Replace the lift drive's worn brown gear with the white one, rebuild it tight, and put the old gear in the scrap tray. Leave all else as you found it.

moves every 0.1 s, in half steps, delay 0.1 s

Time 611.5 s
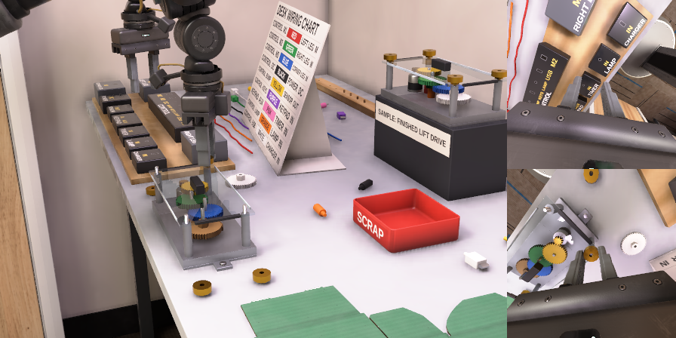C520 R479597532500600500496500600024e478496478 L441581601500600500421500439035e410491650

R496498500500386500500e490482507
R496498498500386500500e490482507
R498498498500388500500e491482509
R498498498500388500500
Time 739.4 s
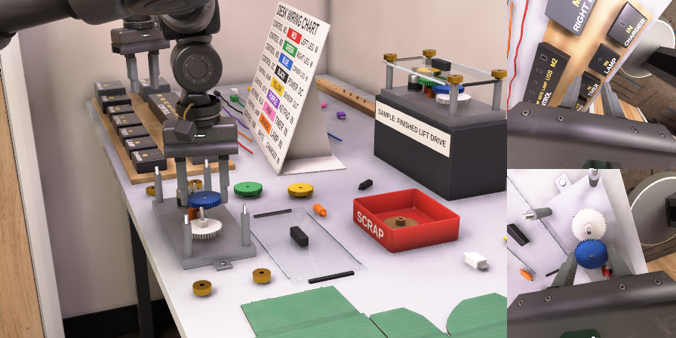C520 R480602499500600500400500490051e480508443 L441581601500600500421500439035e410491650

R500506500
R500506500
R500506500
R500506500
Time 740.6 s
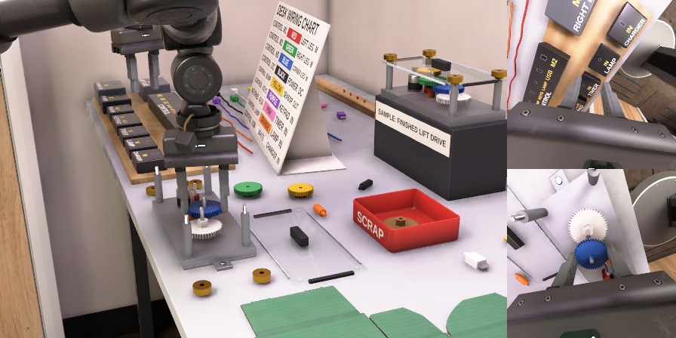C520 R480606499500600500400500490051e481511444 L441581601500600500421500439035e410491650

R500506500
R500506500
R500506500
R500506500
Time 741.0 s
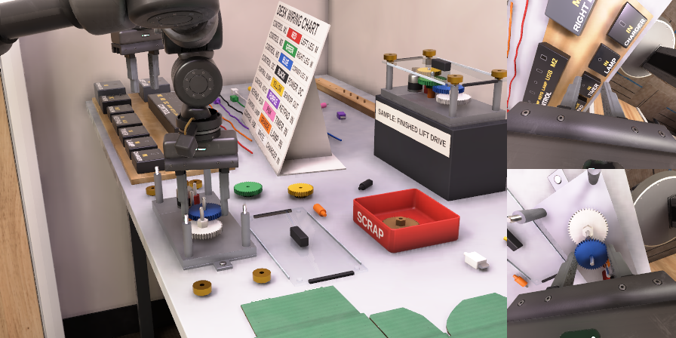C520 R480608499500600500400500490051e481512444 L441581601500600500421500439035e410491650

R500506500
hold
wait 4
R502506500
R502506498
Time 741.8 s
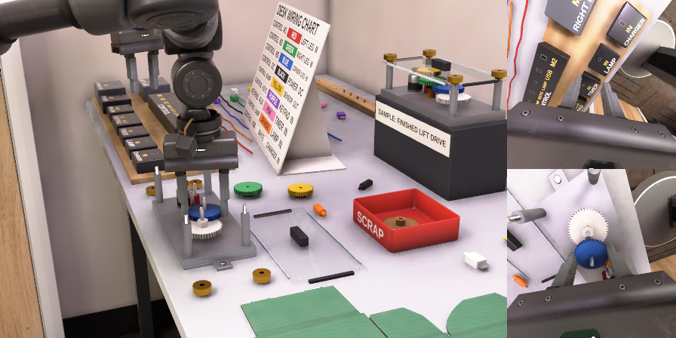C520 R480608499500600500400500490051e481512444 L441581601500600500421500439035e410491650

R500506496500502500500
hold
R498506498
hold
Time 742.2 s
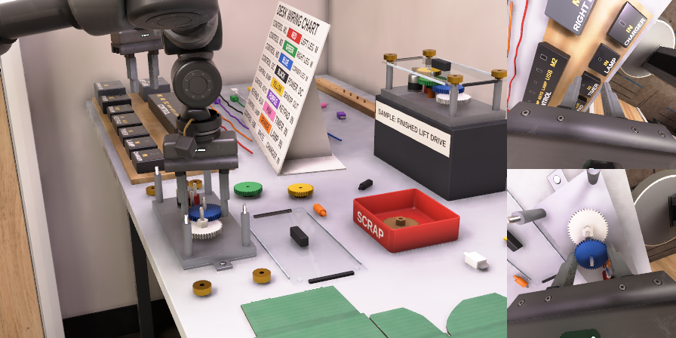C520 R480608499500600501400500491051e481512444 L441581601500600500421500439035e410491650

R496506498
R496506500
R498506502
hold
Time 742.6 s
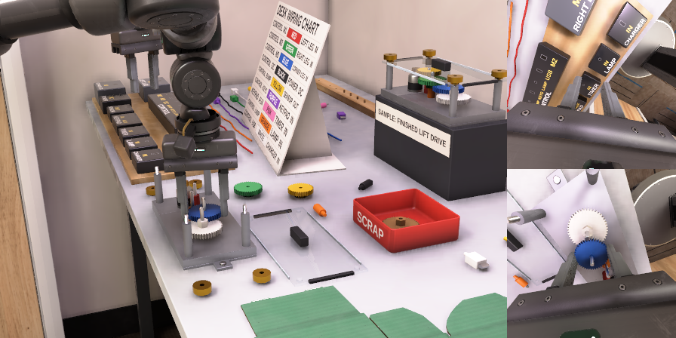C520 R480608499501600500400501491051e481512444 L441581601500600500421500439035e410491650

R500504502
R500506504
R502506504
R504506502
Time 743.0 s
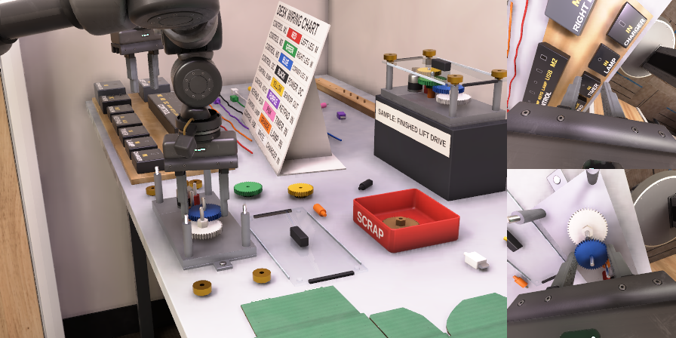C520 R480608499500600500400500491051e481512445 L441581601500600500421500439035e410491650

hold
R504504500
R504506500
R504506498
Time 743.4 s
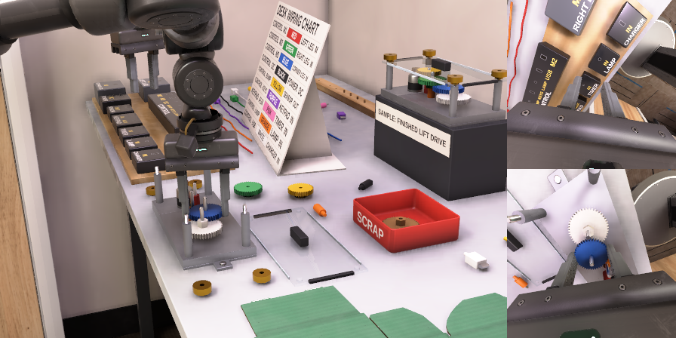C520 R481608499500600500400500491051e481512444 L441581601500600500421500439035e410491650

R502506496
hold
R500506494
R498506494
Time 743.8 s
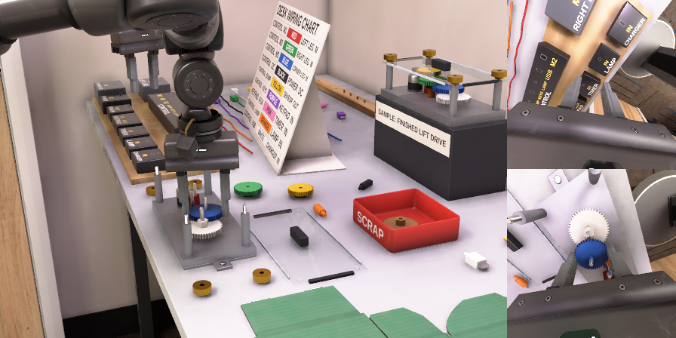C520 R481608499500600501400500491051e481512444 L441581601500600500421500439035e410491650

R496506494
hold
R494506498
R492506499
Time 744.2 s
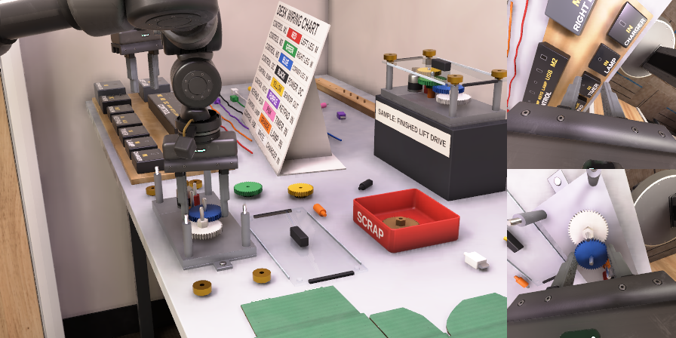C520 R480608498501600501400501491051e481512443 L441581601500600500421500439035e410491650

R492506501
R494506502
R492506505
hold
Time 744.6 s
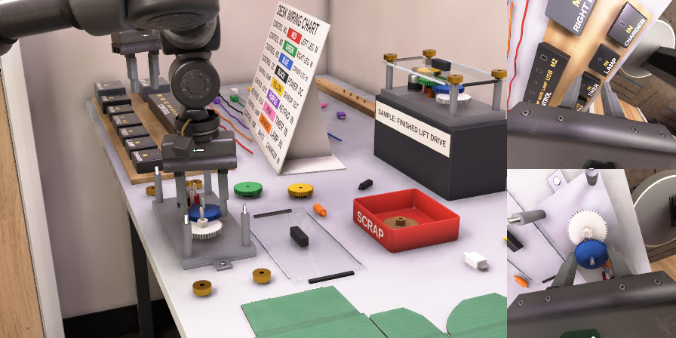C520 R480608499501600500400501491051e481512444 L441581601500600500421500439035e410491650

R492506505
R494506506
R495506508
hold
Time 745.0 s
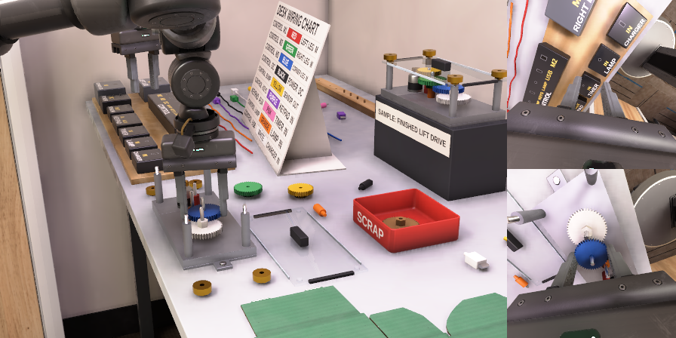C520 R480608499501600499400501491051e481512445 L441581601500600500421500439035e410491650

R497504508
R499504510
R501506510
R501504508
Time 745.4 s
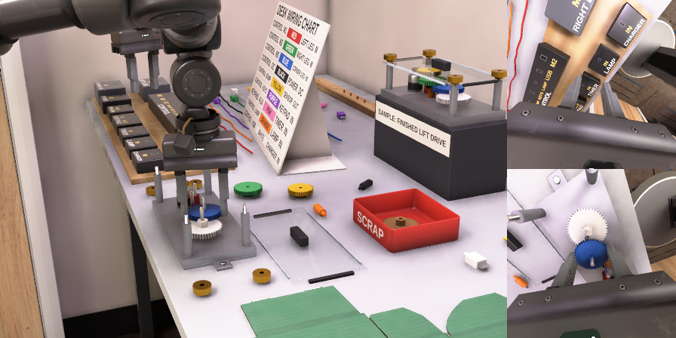C520 R480608499501600499400501491051e481512446 L441581601500600500421500439035e410491650

R503504508
R502504506
R502506504
R502506502
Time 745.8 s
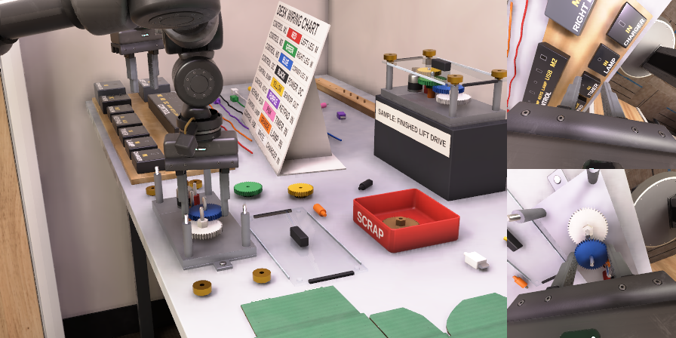C520 R480608499500600499400500491051e481512445 L441581601500600500421500439035e410491650

R500504500
R500504498
R502506500
hold
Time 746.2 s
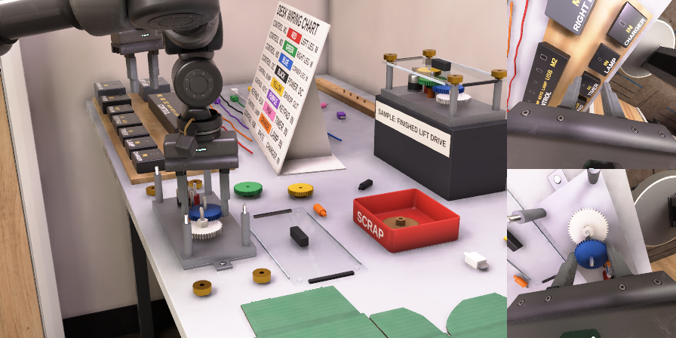C520 R480608499500600500400500491051e481512444 L441581601500600500421500439035e410491650

R502506498
hold
R502506496
R502506494
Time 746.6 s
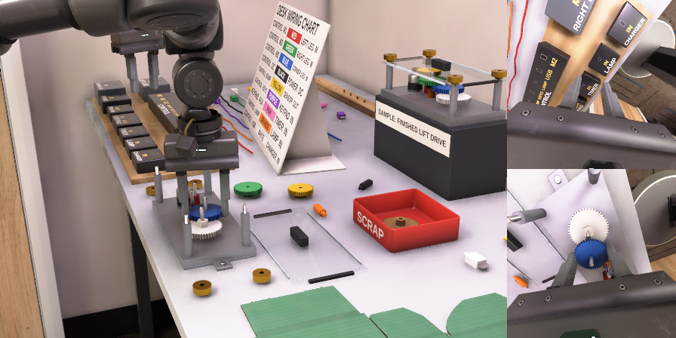C520 R480608499500600501400500491051e481513444 L441581601500600500421500439035e410491650

hold
R500506494
R497506492
R496506494
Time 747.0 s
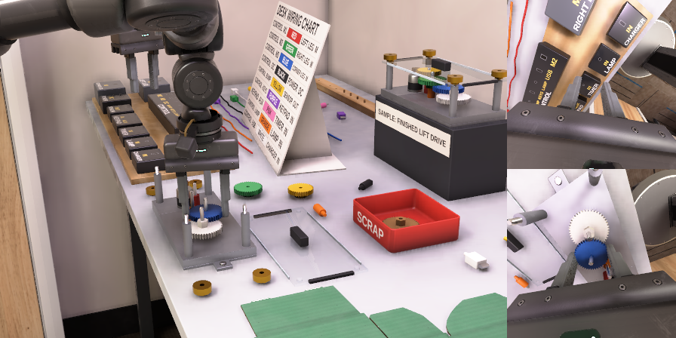C520 R481608498500600501400500491051e481513443 L441581601500600500421500439035e410491650

R494506494
R494506494
R494506494
R492506495
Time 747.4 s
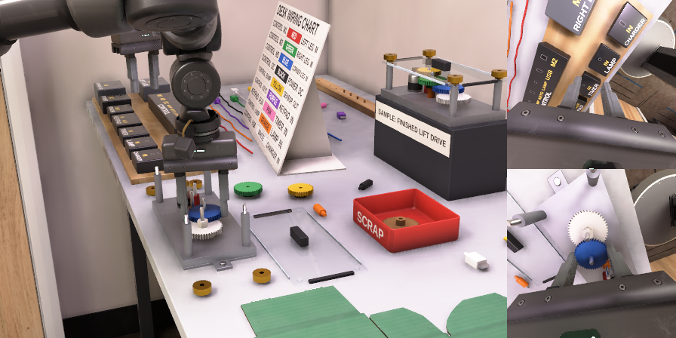C520 R480608498501600501400501491051e481513442 L441581601500600500421500439035e410491650

R490508495
R490506497
R488506499
hold
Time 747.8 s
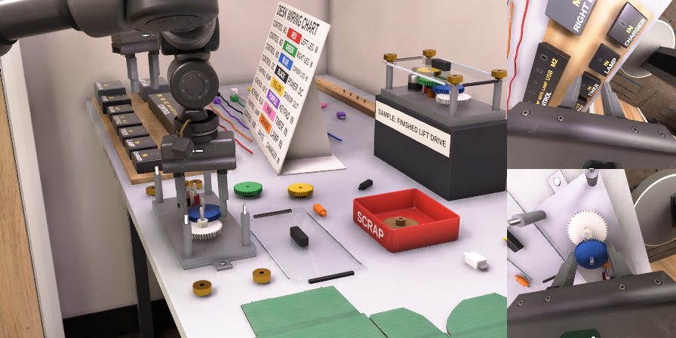C520 R480608498502600501400502491051e481513443 L441581601500600500421500439035e410491650

R486508499
R488506501
R492506501
R496506500
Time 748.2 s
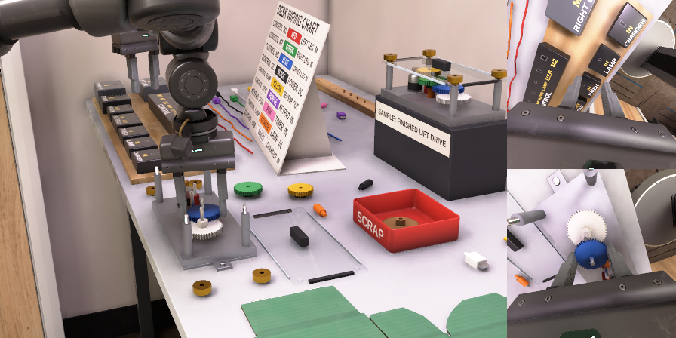C520 R480608499503600501400503491051e481512443 L441581601500600500421500439035e410491650

R500506498
R502506498
R502506498
R504506498
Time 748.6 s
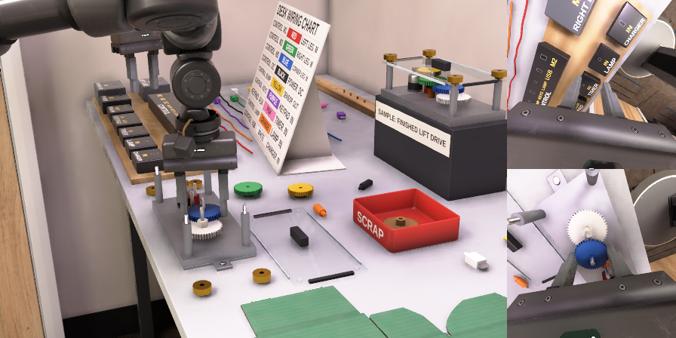C520 R480608499500600501400500491051e481513443 L441581601500600500421500439035e410491650

hold
R502506500
hold
hold
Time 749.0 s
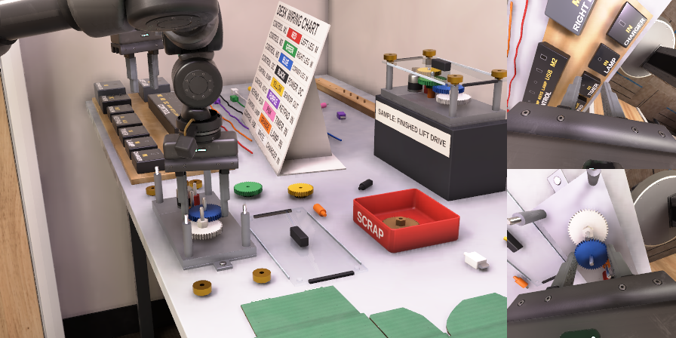C520 R480608498500600500400500491051e481513443 L441581601500600500421500439035e410491650

R502506502
R504506504
R506506502
hold
R504506498
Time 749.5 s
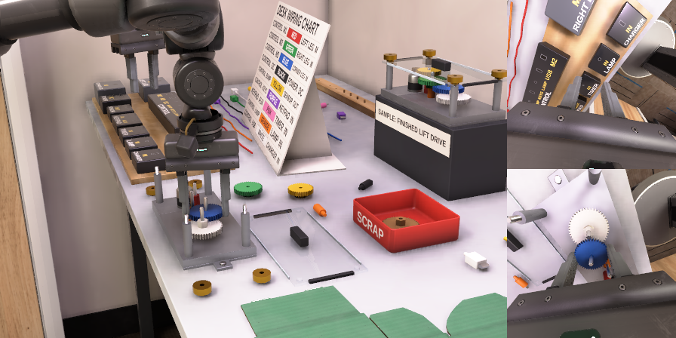C520 R481608499500600500400500491051e481513444 L441581601500600500421500439035e410491650

R504506496
hold
R502506498500502498500
R504506496498504498500
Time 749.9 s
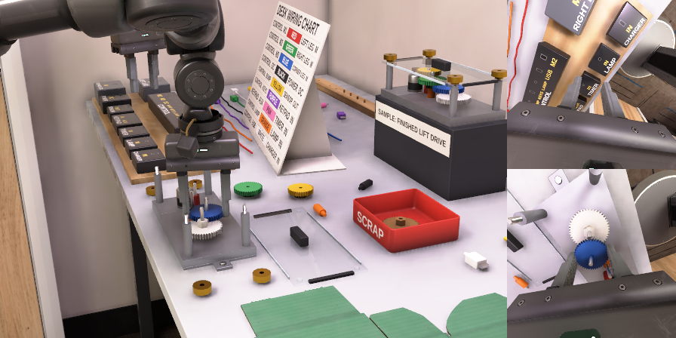C520 R481608499500600501400500491051e481513443 L441581601500600500421500439035e410491650

R504506496498500500500
R502506496500494500500
R502506498500494498500
R502508496
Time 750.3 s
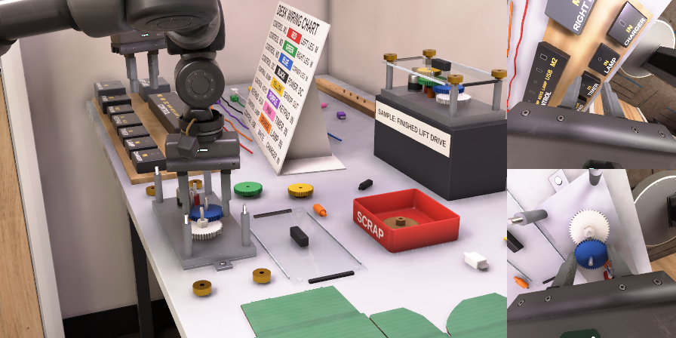C520 R481608498499600501400500491051e481513443 L441581601500600500421500439035e410491650

R502506496498504500500
R502506498498508500500
R500506498498504500500
R500506496500496498500
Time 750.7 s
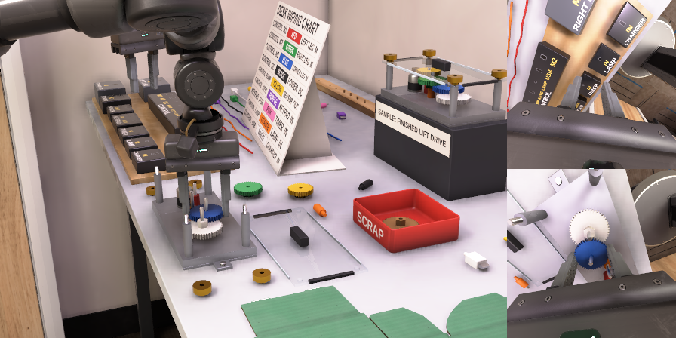C520 R481608498500600500400500492051e481513443 L441581601500600500421500439035e410491650

R502506498500492500500
R502506500500496500500
R500506498498504500500
R502506500500508500500
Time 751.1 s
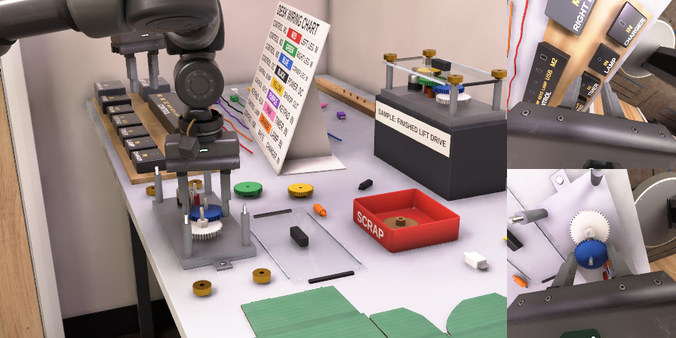C520 R481608498500600501401500489051e481513443 L441581601500600500421500439035e410491650

R502508500500504500500
R502506500500498500500
R504506498500492498500
hold
